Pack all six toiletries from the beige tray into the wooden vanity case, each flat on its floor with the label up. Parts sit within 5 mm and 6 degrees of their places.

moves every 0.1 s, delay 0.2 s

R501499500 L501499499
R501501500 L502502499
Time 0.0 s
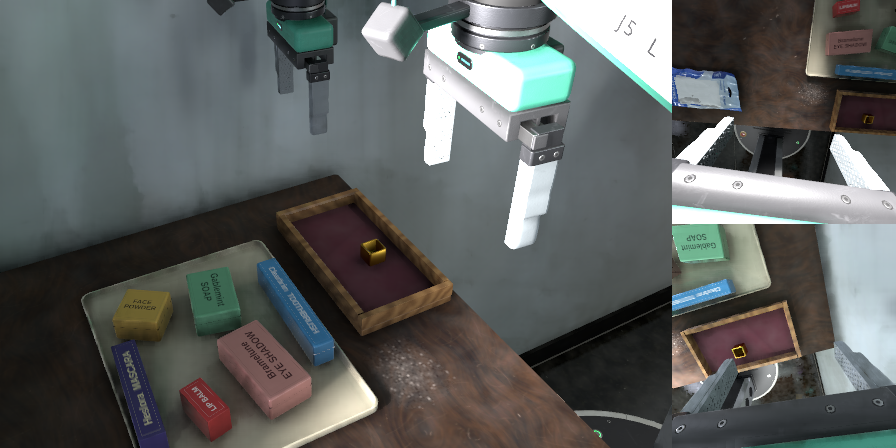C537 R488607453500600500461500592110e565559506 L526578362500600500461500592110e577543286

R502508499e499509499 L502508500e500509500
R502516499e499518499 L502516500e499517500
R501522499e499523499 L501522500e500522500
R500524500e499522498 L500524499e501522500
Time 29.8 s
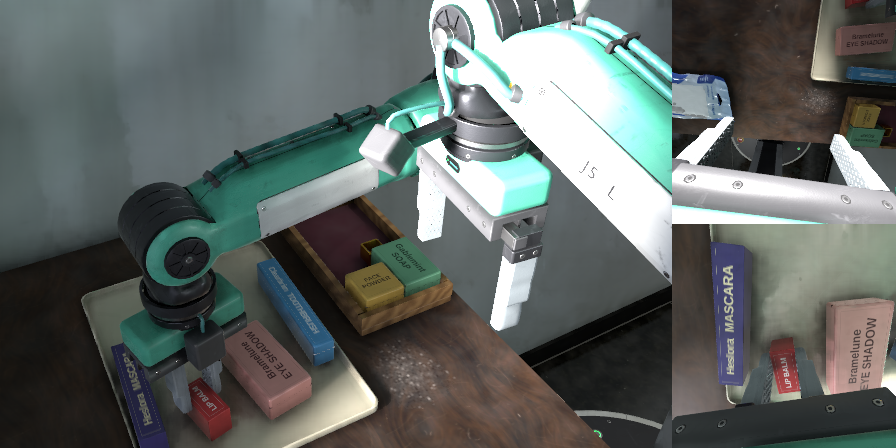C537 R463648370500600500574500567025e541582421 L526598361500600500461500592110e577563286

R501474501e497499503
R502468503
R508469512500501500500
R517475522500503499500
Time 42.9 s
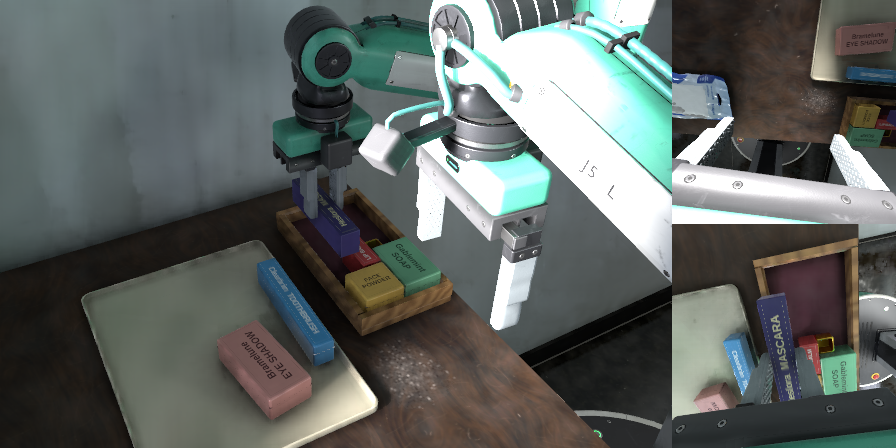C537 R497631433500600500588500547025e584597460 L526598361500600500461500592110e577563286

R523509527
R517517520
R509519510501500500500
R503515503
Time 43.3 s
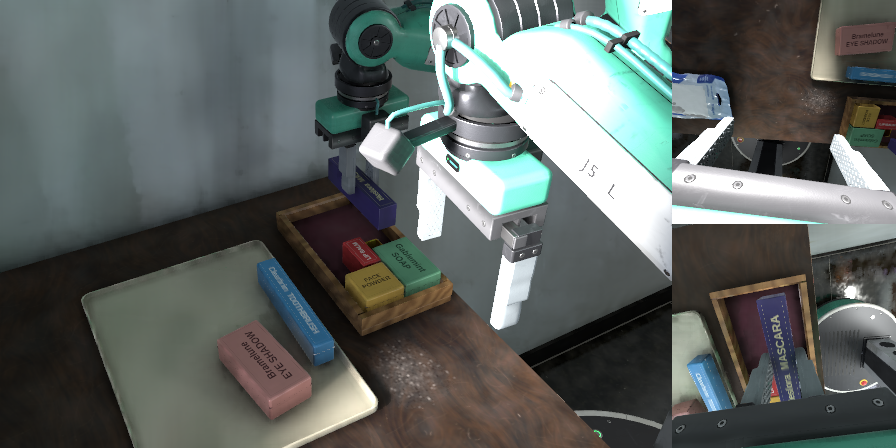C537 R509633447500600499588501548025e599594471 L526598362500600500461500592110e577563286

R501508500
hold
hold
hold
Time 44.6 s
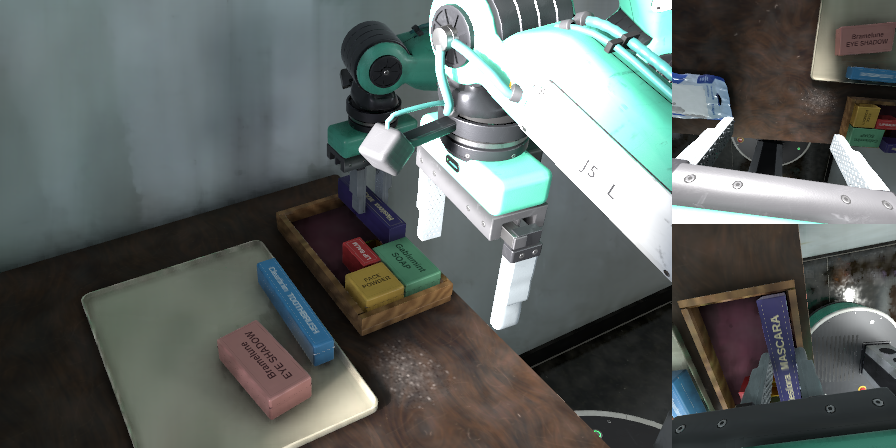C537 R511642448500600500588500548025e601594471 L526598362500600500461500592110e577563286

R501504500
R501504500
R501504500
R501504500
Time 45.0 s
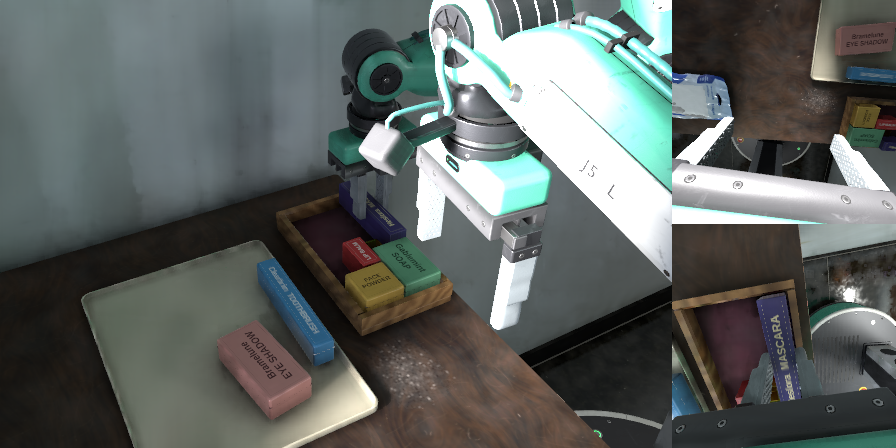C537 R512644448500600500588500548025e602594471 L526598362500600500461500592110e577563286

R501503500
R501502500
hold
hold
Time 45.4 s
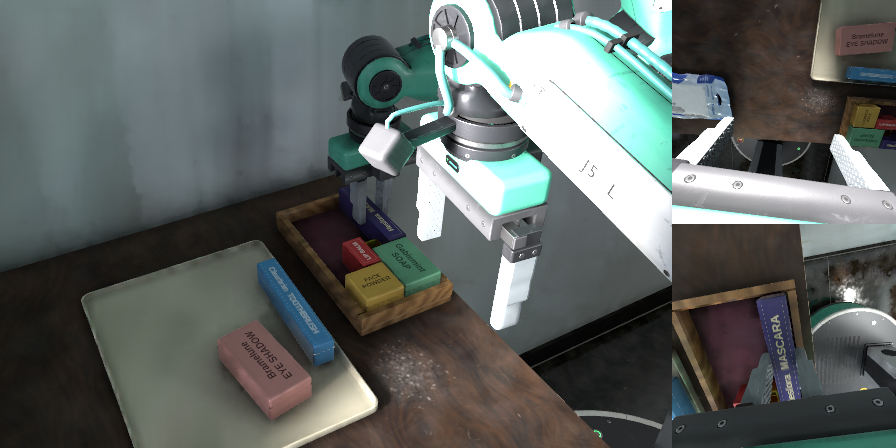C537 R511646448500600500588500548025e602594471 L526598361500600500461500592110e577563286

hold
R501500500500500500514
R501500500500500500510
hold
hold
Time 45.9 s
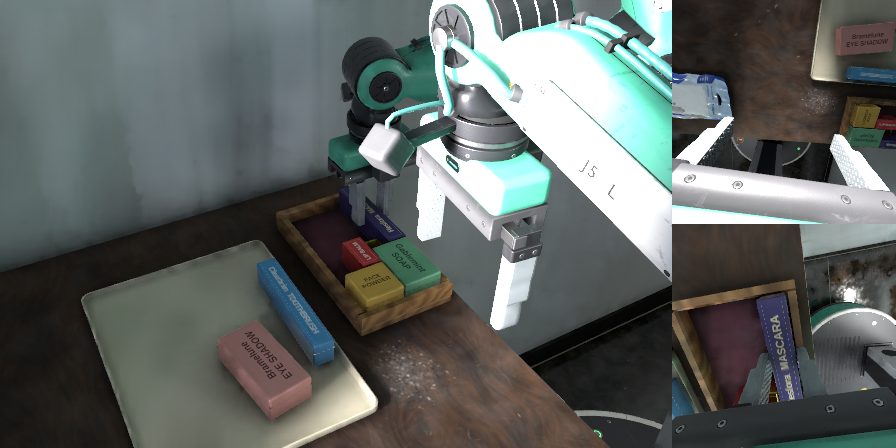C537 R512646448500600500588500548038e602594471 L526598361500600500461500592110e577563286

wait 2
R502493500
R501485499
R498477495
R493473488500500500504e486503496
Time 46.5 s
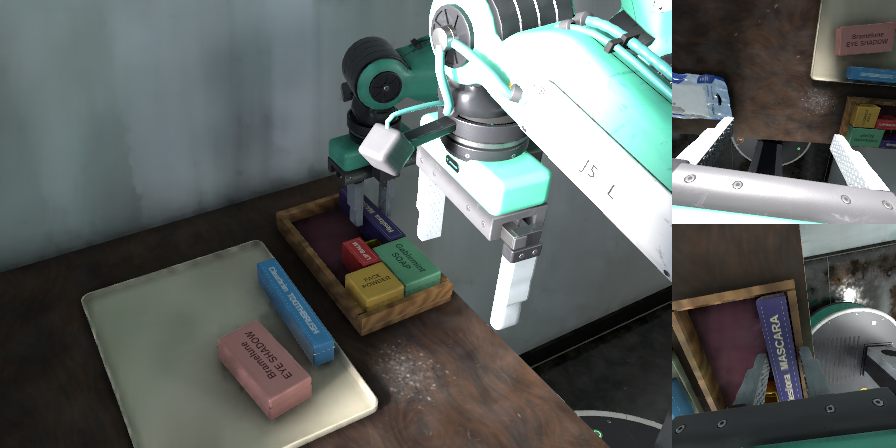C537 R512645448500600500588500548035e602594471 L526598362500600500461500592110e577563286

R486480476
R480491467
R478497463
R478498461500501500500
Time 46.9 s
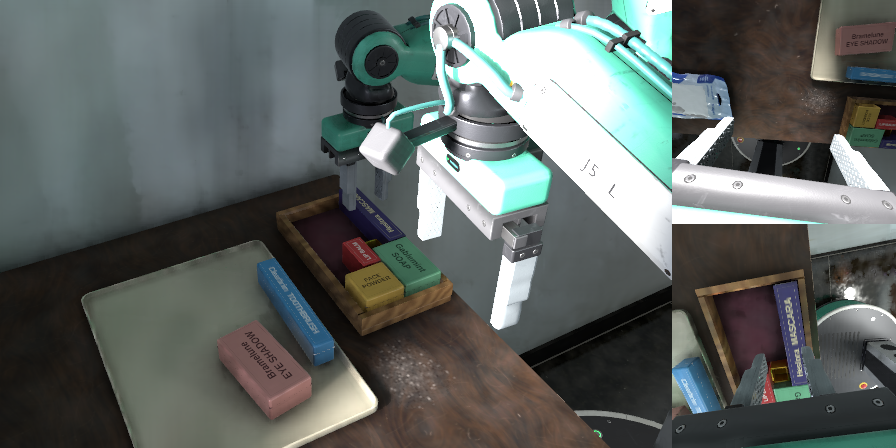C537 R508636443500600500588500548039e596595468 L526598362500600500461500592110e577563286

R479499461
R479500462
R479499462
R479499462e472498476
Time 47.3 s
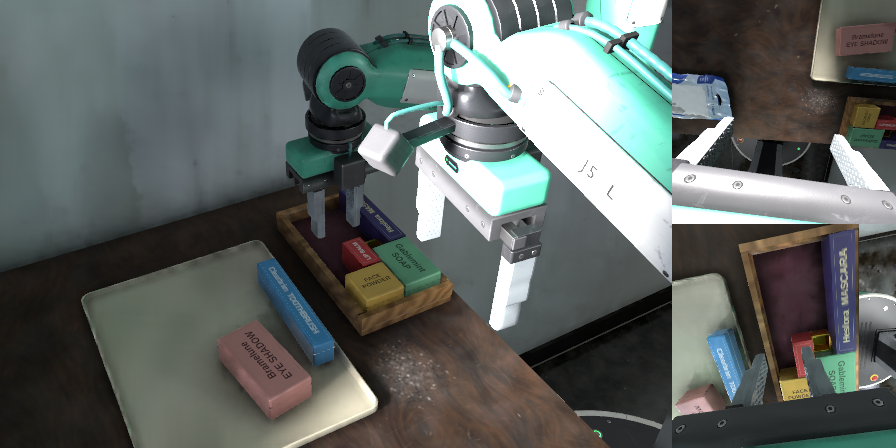C537 R497636424500600500588500547039e582597454 L526598361500600500461500592110e577563286

R481503466
R484507471
R491511483
R498512495
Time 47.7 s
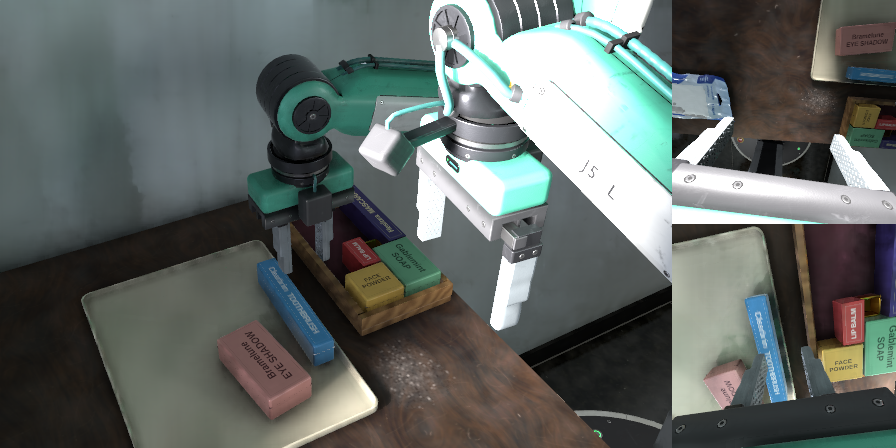C537 R489637410500600501588499547039e573597446 L526598361500600500461500592110e577563286

R501508500
hold
hold
hold
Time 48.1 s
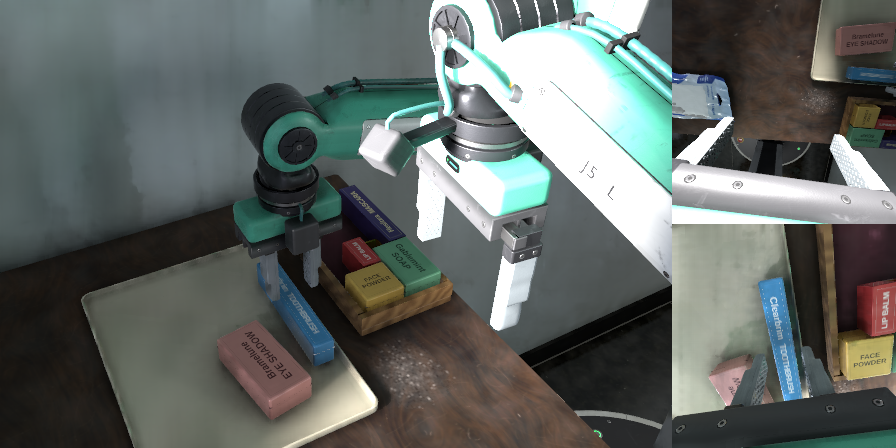C537 R487641405500600500588500547039e571596443 L526598361500600500461500592110e577563286

R501501500
R501504501
R501507501
R501509501
R501511500
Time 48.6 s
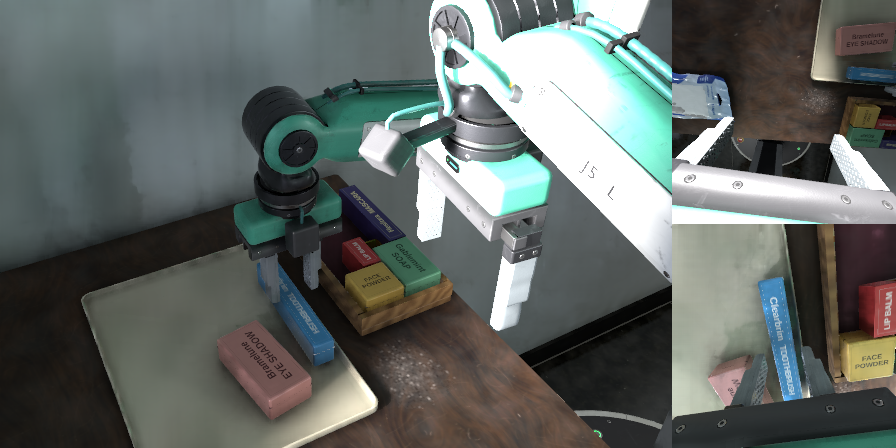C537 R486643405500600500588500547039e571596443 L526598361500600500461500592110e577563286

R501511500
R501508501
R501504501
R501502500
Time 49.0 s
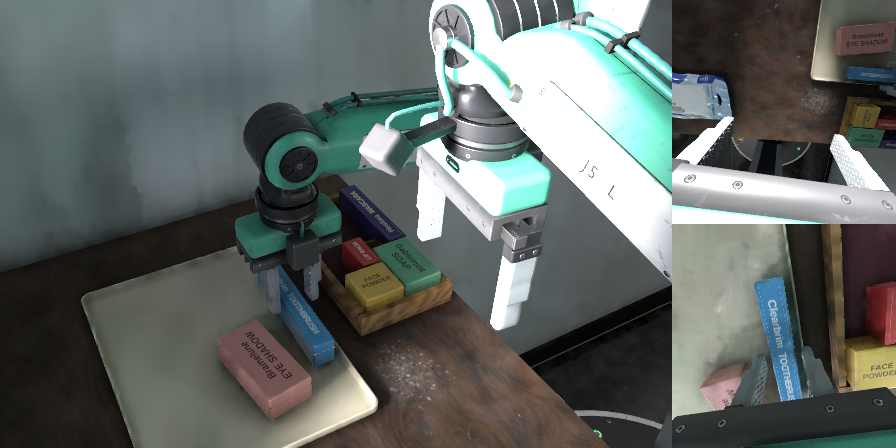C537 R487647405500600500588500547039e571596443 L526598361500600500461500592110e577563286

R501500500
hold
hold
R501499500500501500461
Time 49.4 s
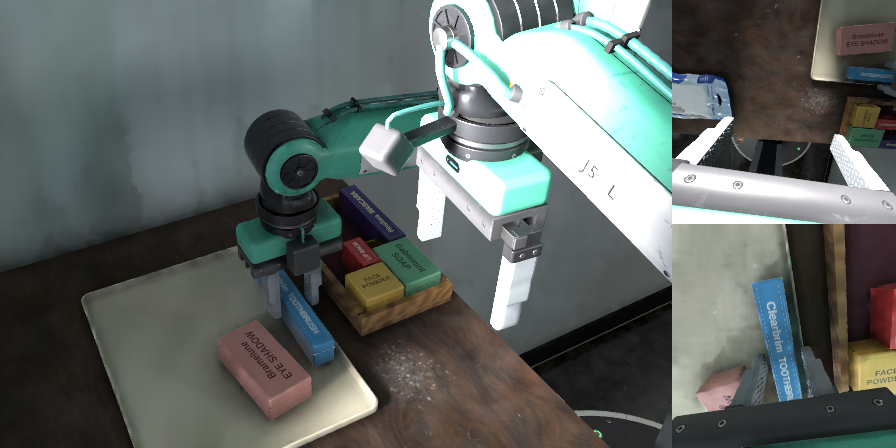C537 R487649406500600500588500547039e572596443 L526598361500600500461500592110e577563286

hold
hold
hold
hold
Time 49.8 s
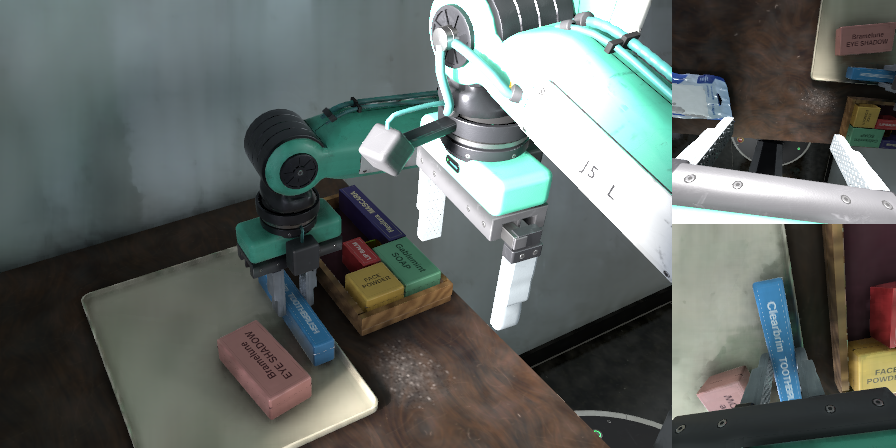C537 R487648406500600500588500547026e572596443 L526598361500600500461500592110e577563286

hold
R501495500
R501489501
R501481500
R501474500
R501471502e495499502
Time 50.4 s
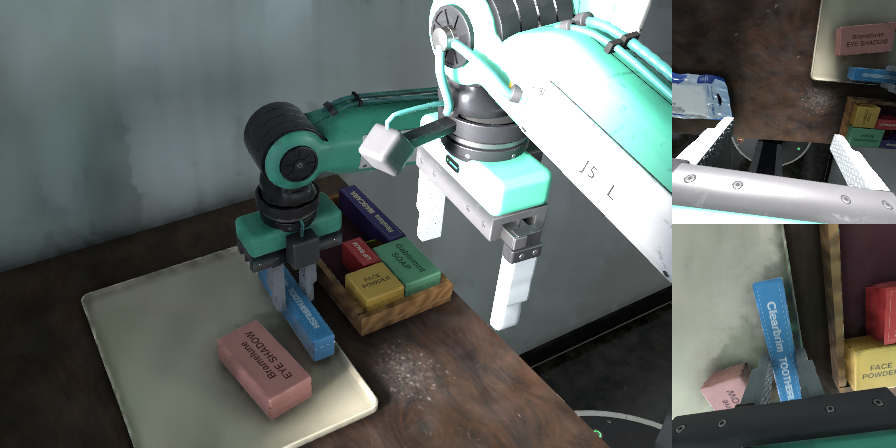C537 R487646406500600500588500547026e572596443 L526598361500600500461500592110e577563286

R502471506
R505479516
R507489525
R509495530500499500500
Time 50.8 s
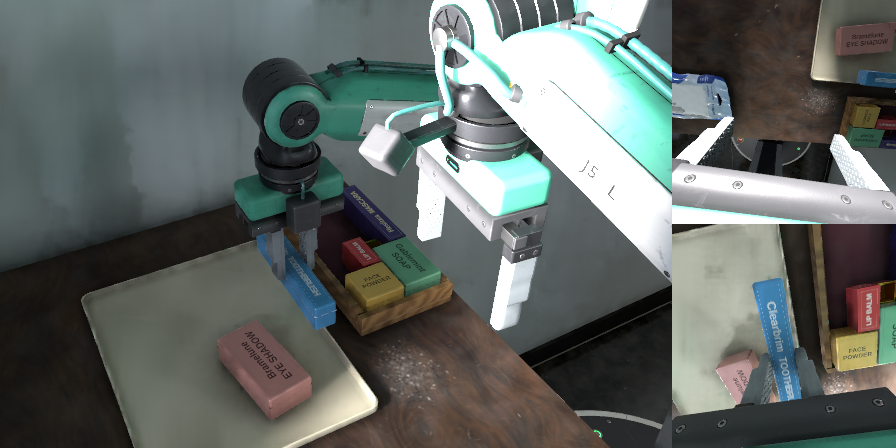C537 R487634407500600500588500547026e571596444 L526598361500600500461500592110e577563286

R509497531
R509499531
R508499530
R508500530
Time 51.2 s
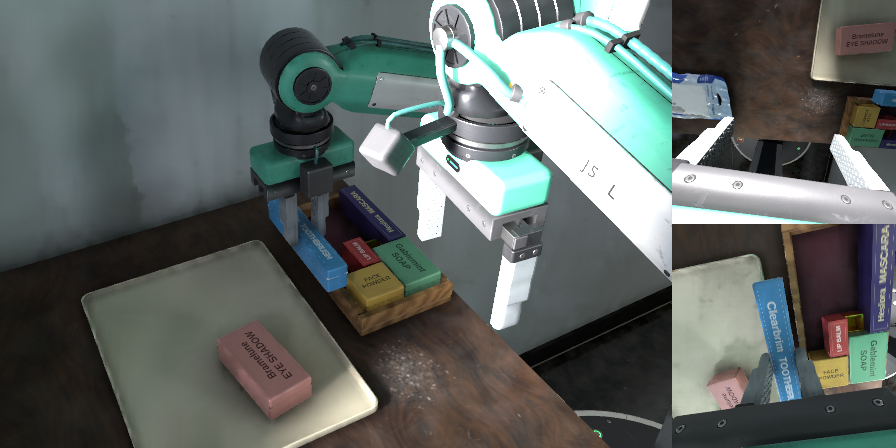C537 R491632422500600500588500547026e576597453 L526598362500600500461500592110e577563286

R508502529
R507509522
R505516514
R502516506e503500507
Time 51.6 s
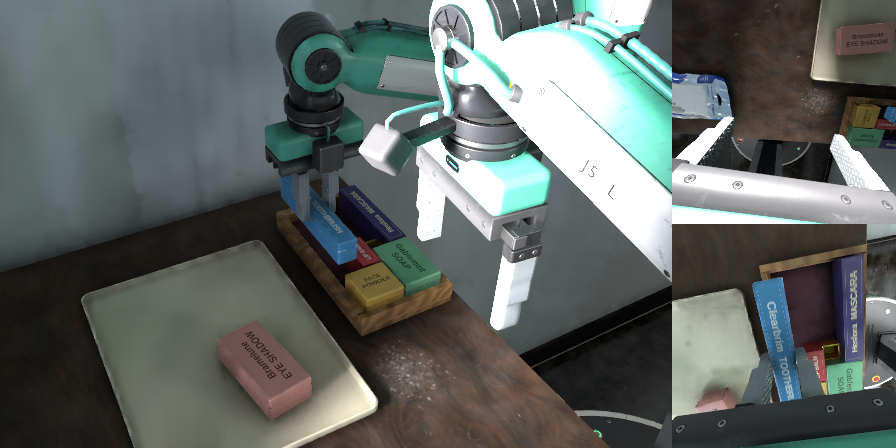C537 R494634434500600500588500548026e581597460 L526598362500600500461500592110e577563286

R501511501
R501505500
hold
R501499500
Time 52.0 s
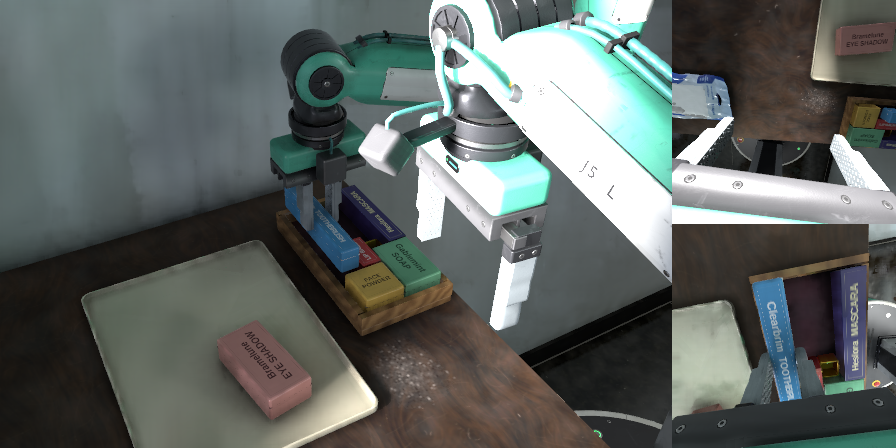C537 R494639435500600500588500547026e582597462 L526598361500600500461500592110e577563286

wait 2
R502500498
R503502497
R502503498
R501504499
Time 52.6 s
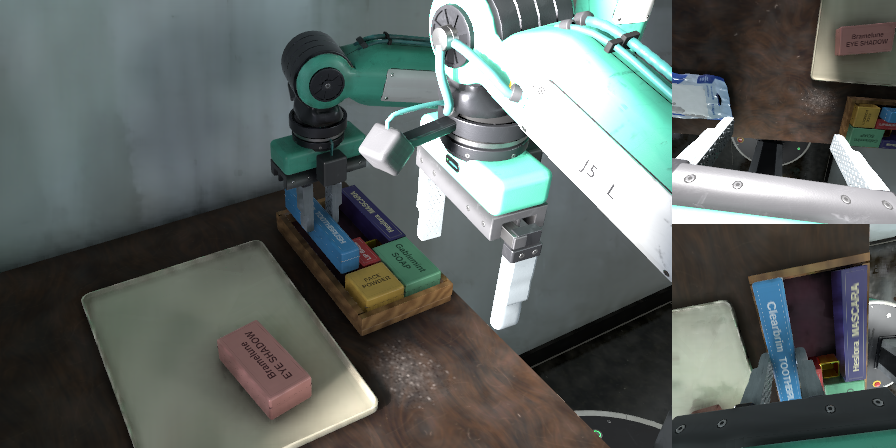C537 R494639435500600500588500547026e583597462 L526598362500600500461500592110e577563286

R501504500
R501504500
R501503500
R501503499
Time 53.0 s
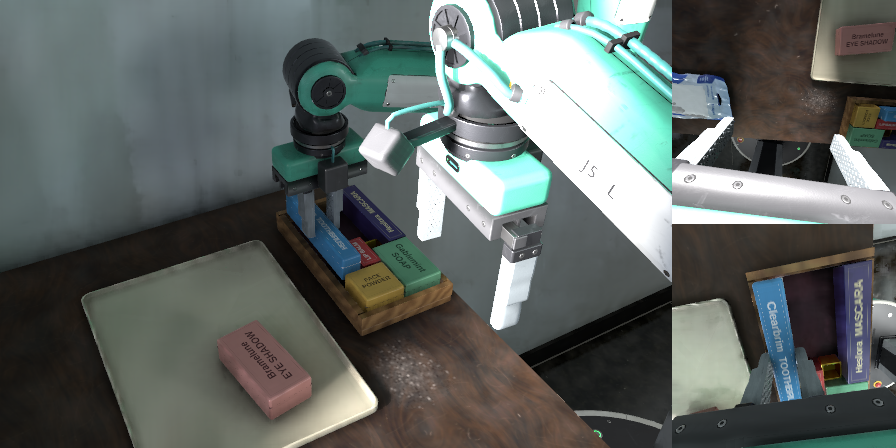C537 R495642435500600500588500547026e583597461 L526598361500600500461500592110e577563286

R501503500
R501503500
R501503500
R501504500
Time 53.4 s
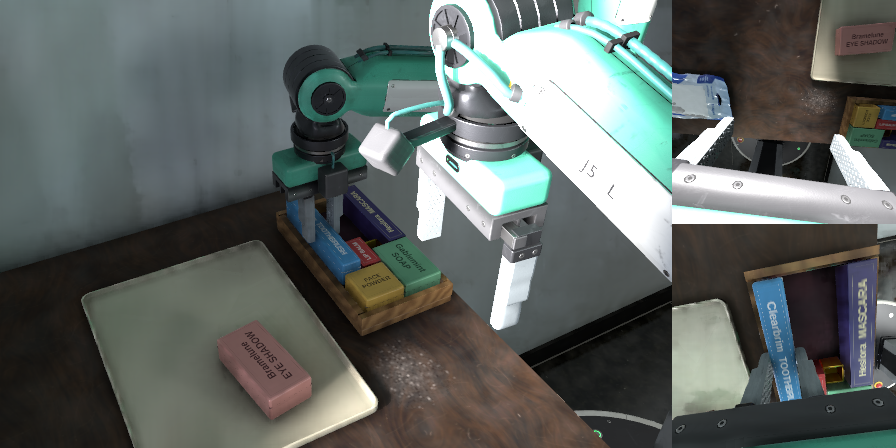C537 R495643435500600500588500547026e583597461 L526598361500600500461500592110e577563286

R500504500
R500503500
R500502499
R501502500
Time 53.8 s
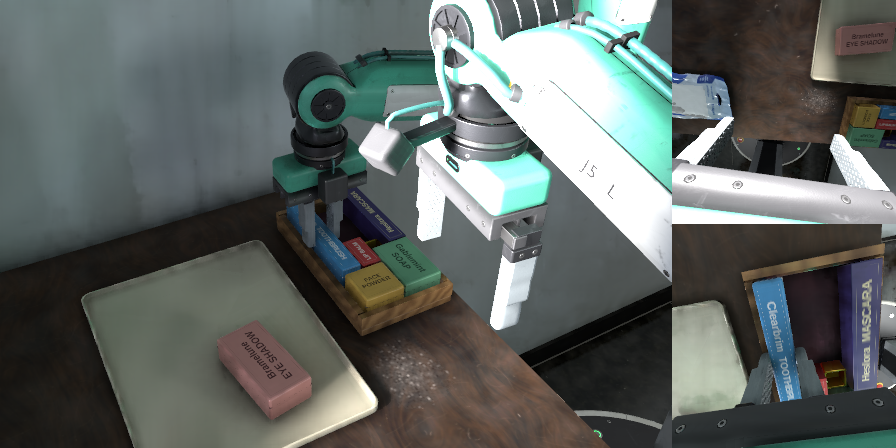C537 R494646435500600500588500547026e583597461 L526598361500600500461500592110e577563286

R501501500
R501501500
hold
R501499500
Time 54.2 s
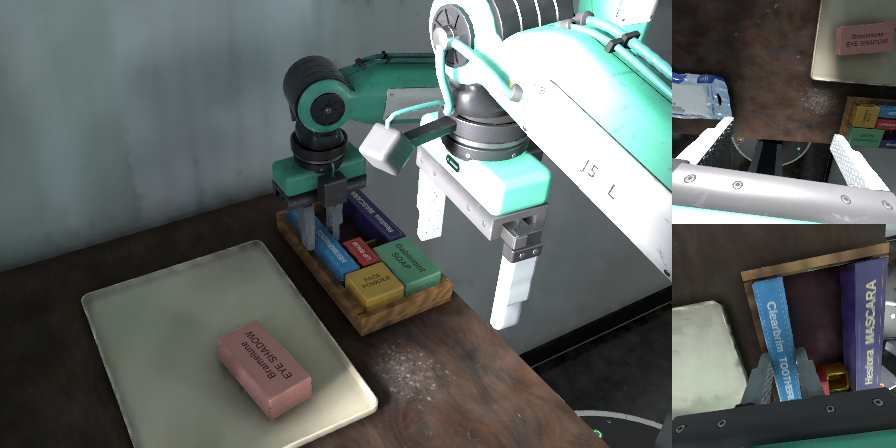C537 R494646435500600500588500548026e583597461 L526598361500600500461500592110e577563286

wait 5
R501499500500500500514
R501499500500500500509
hold
hold
hold
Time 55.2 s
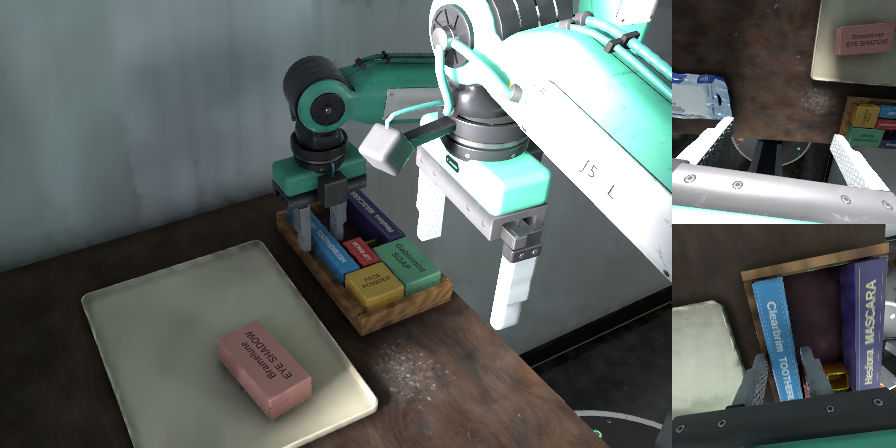C537 R494646435500600500588500548035e583597461 L526598361500600500461500592110e577563286

hold
R501493500
R501486499500500500505
R499477495
R498473490500499500500
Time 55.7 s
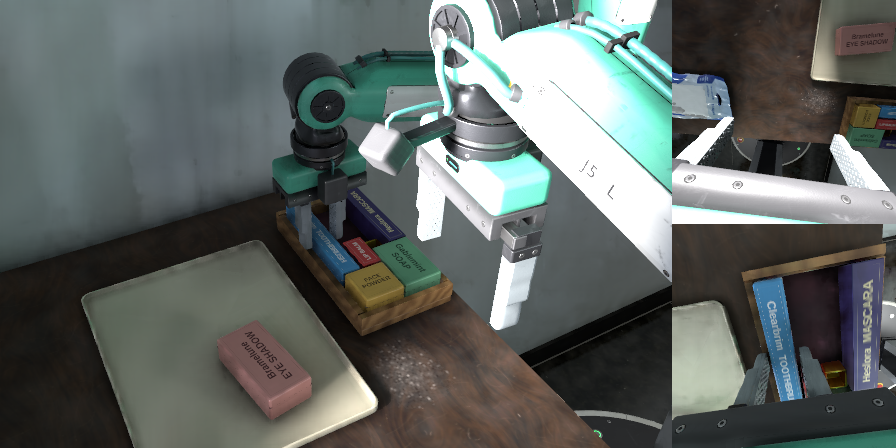C537 R494644435500600500588500548039e583597461 L526598361500600500461500592110e577563286

R494480478500498500500
R491491466500497500507
R489497461500496500500
R489499460500496500506
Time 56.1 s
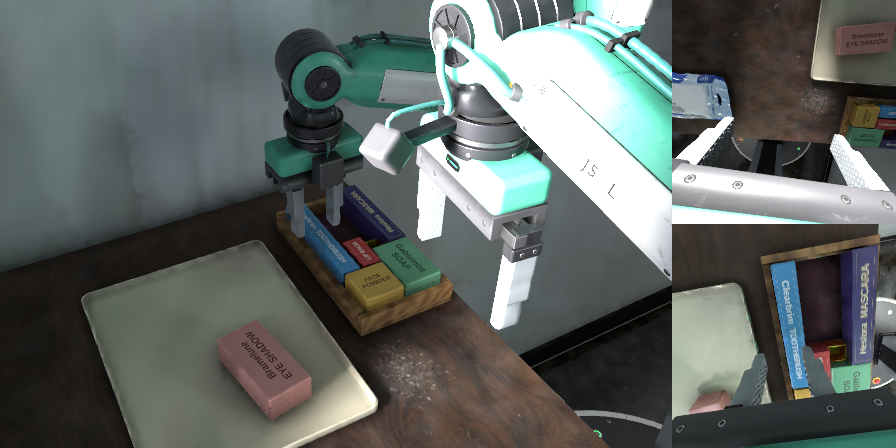C537 R492636425500600500587500550047e578597456 L526598362500600500461500592110e577563286

R489499461500496501500
R490499460500496501505
R490499460500497500500
R490498460499497500506e479494477
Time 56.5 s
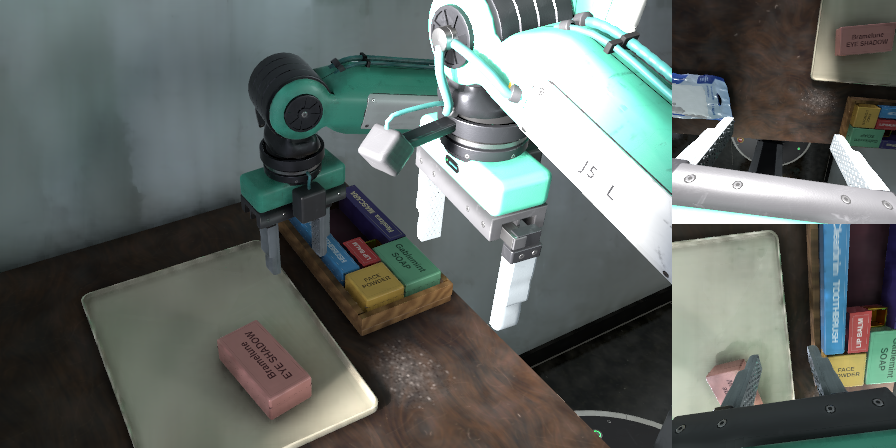C537 R487636410500600500584500555058e572597448 L526598361500600500461500592110e577563286

R489498459499496500500
R490499461500496500504
R491503465500497501500
R493507471499498501500
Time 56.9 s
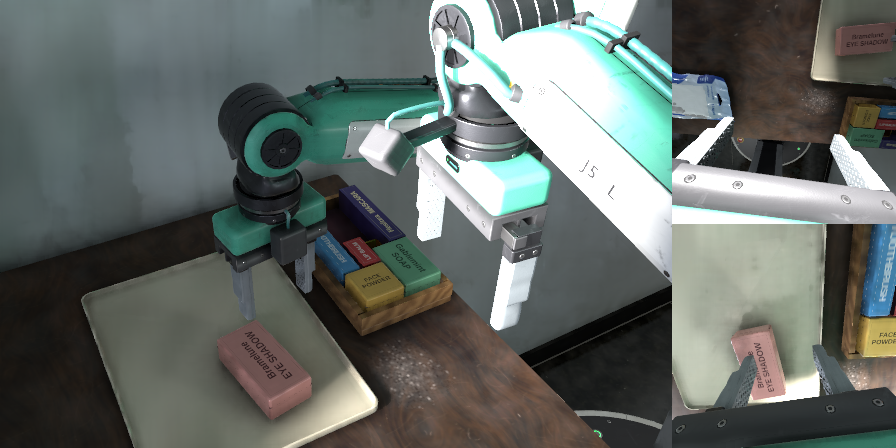C537 R482636390501600500580499560068e562593435 L526598361500600500461500592110e577563286

R496511483
R499512495500499500500
R501507500
hold
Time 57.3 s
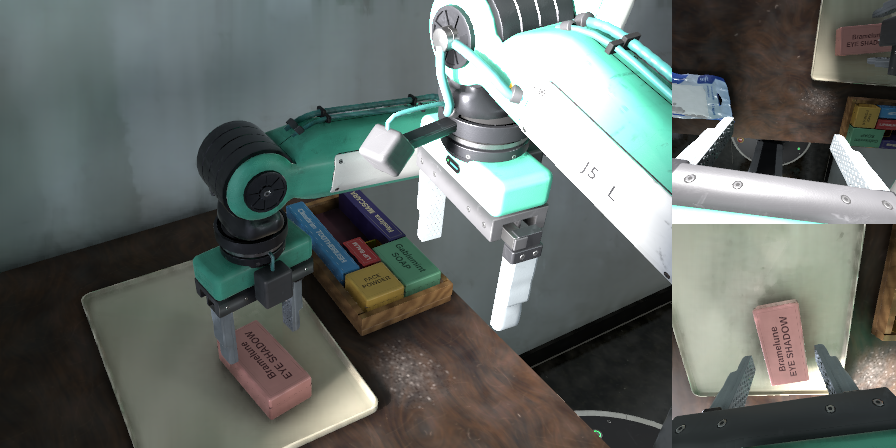C537 R479640382500600500579500561068e559592430 L526598361500600500461500592110e577563286

hold
hold
R501501500
R501503500
R501506500
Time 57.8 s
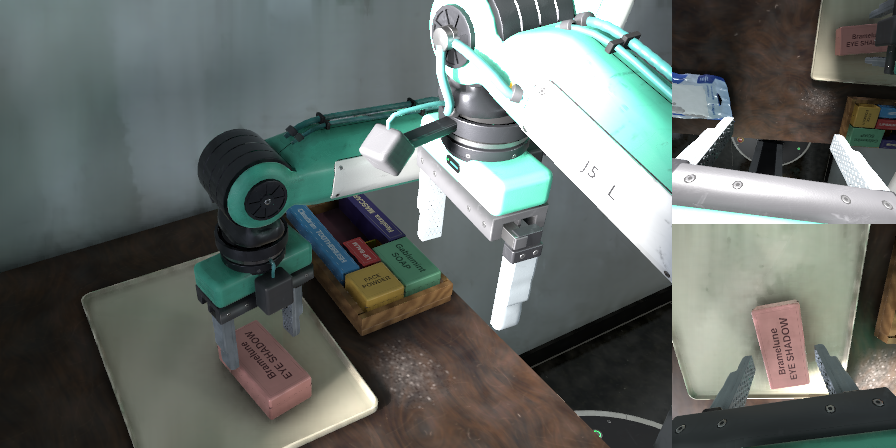C537 R479641382500600500579500561068e559592430 L526598361500600500461500592110e577563286

R501507501
R500508501
R500508500
R501506500
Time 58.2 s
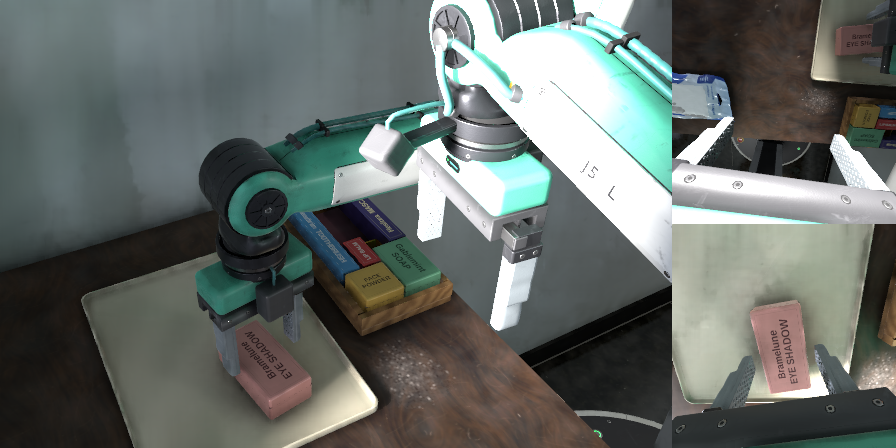C537 R479644382500600500579500561068e559592430 L526598361500600500461500592110e577563286

R501503500
hold
R501500500
hold
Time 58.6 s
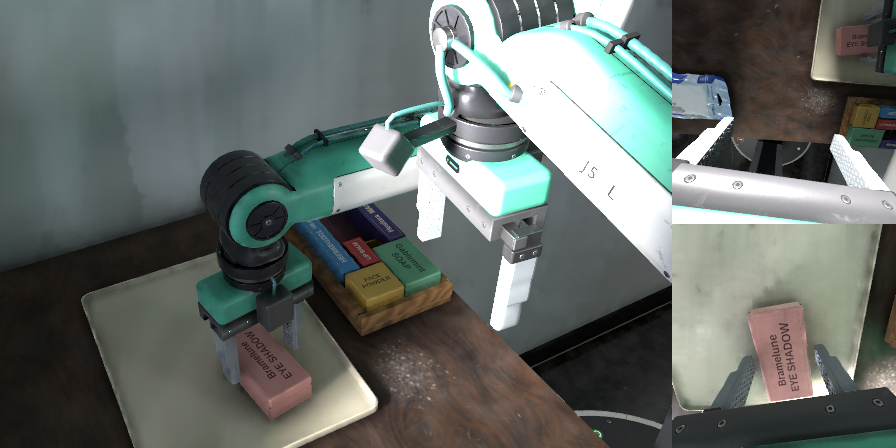C537 R479647382500600500579500561068e559592430 L526598361500600500461500592110e577563286

hold
R500499501500501500460
R501499501500501500460
R501499500500500500460
R501499500500500500490
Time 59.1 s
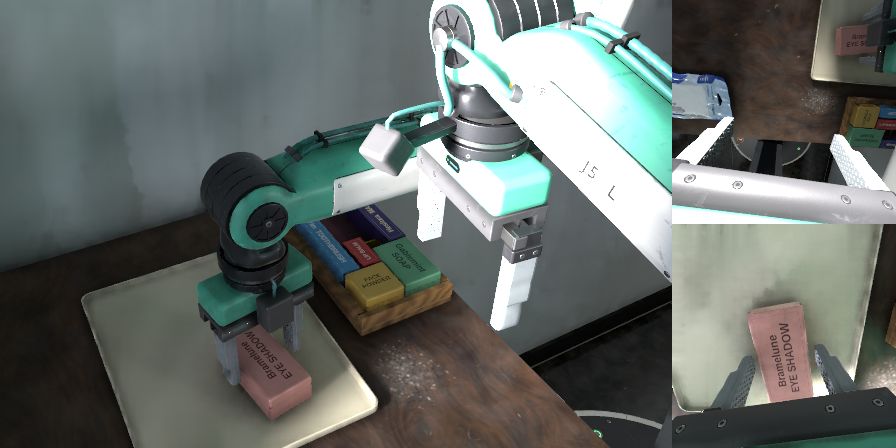C537 R479647382500600500579500561054e559592430 L526598361500600500461500592110e577563286

R501499500500500500490
R501499500500500500490
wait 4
R501494500
R501487500
R501479501
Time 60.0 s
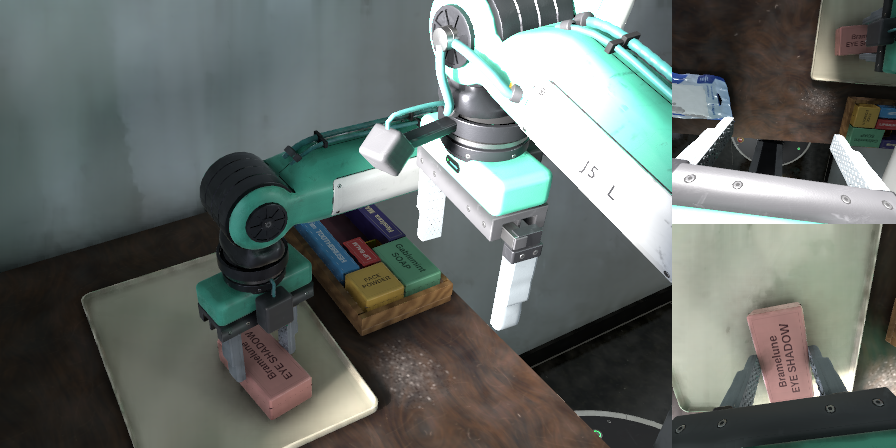C537 R479647382500600500579500561054e559592430 L526598361500600500461500592110e577563286

R501473502
R502469505e496500503
R503470509
R507480520500501500500
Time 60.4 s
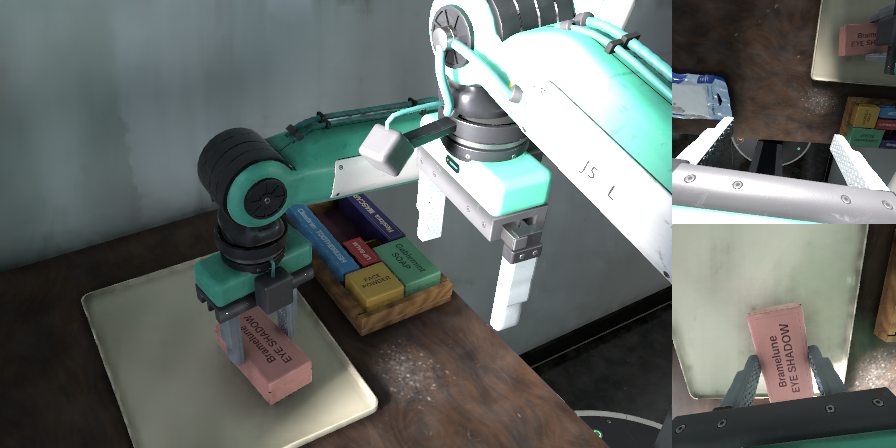C537 R480639382500600500579500561054e559592430 L526598361500600500461500592110e577563286

R510491529500502500500
R512497533500503500500
R512498533500503500500
R511498533500502500500
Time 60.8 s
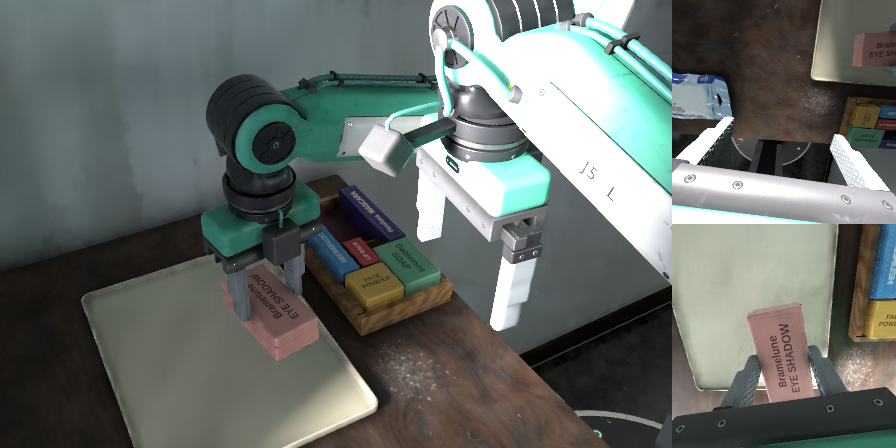C537 R483630392500600500581500559054e564594437 L526598361500600500461500592110e577563286

R510498533500502500500
R511499533500502500500
R512499533501503500500
R512499532
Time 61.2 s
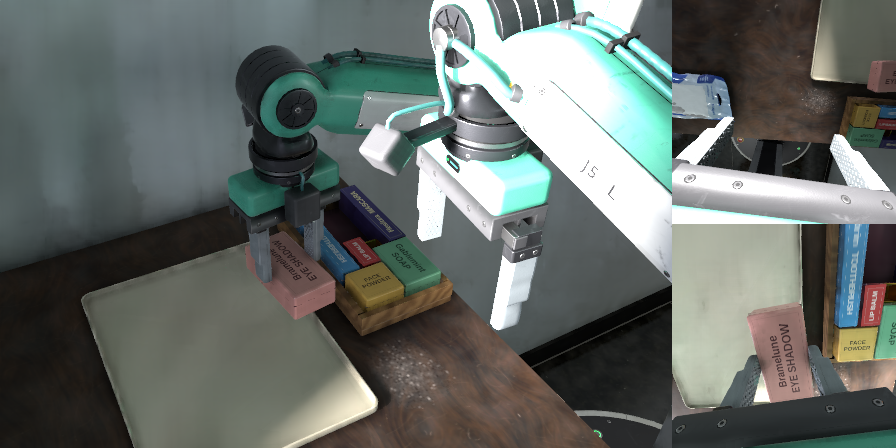C537 R486630404500600499582501557054e569596443 L526598361500600500461500592110e577563286

R512498533500502500500
R512498533500503500500e512501522
R512499532500503500500
R511499533500502500500
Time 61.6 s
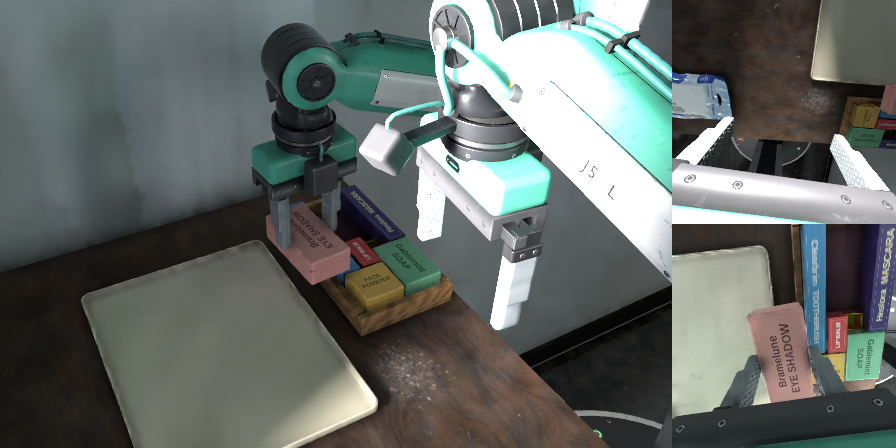C537 R492630420499600499585501553054e577597454 L526598361500600500461500592110e577563286

R511499533500502499500
R512499534501502499500
R512500532501502500500
R510504528500502500500
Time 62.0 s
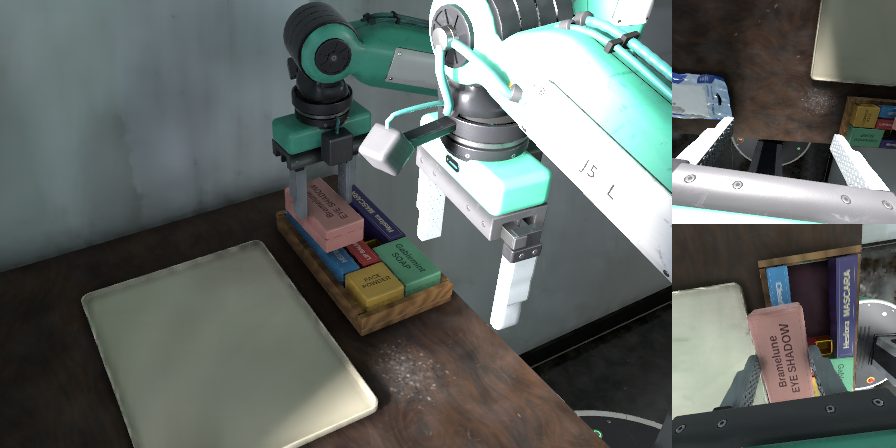C537 R496630435500600500586500550054e584597463 L526598361500600500461500592110e577563286

R507509522500502500500
R504512513
R502511504
R502506500
